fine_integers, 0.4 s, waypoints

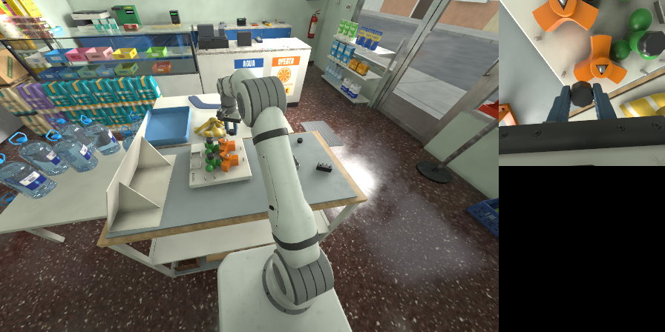R 701 99 164, 0 -1 -100, 43 90 -1, 31. Base. Camera 1 136 678, 66 -12 -74, -18 -98 0
70093,9861,16399,6960,30617,-122,3068,0,0,0

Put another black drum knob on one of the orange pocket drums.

70188,13837,15057,5872,30850,-2,1672,1,-4,4
